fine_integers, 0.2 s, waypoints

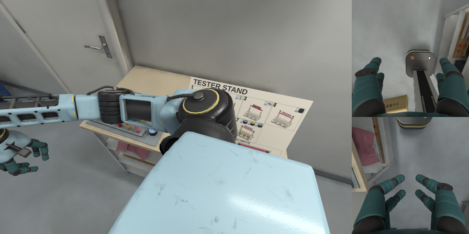R 562 -81 154, 1 5 -100, 0 100 5, 21, tips 19 -19 131, 19 18 131, -19 18 131, -19 -18 131. L 382 152 61, 0 0 -100, 0 -100 0, 112, tips 19 66 131, 19 -66 131, -19 -66 131, -19 66 131. Base. Head -71 52. Camera 79 -69 595, 20 -59 -78, -95 -32 0
56161,-8123,15400,-36,31292,713,2071,1857,-1864,13100,1857,1827,13120,-1857,1827,13120,-1857,-1827,13104,38238,15181,6140,31394,-3,-35,11170,1857,6612,13103,1857,-6615,13100,-1857,-6615,13100,-1857,6615,13100,0,0,0,-12401,9011

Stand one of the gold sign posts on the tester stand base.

56631,-14310,15882,-34,30865,3181,2081,1857,-1884,13106,1857,1826,13126,-1857,1826,13126,-1857,-1825,13126,38218,15094,6132,31412,-2,-32,11170,1857,6612,13103,1857,-6615,13100,-1857,-6615,13101,-1857,6616,13100,19,-2,1,-12398,9010
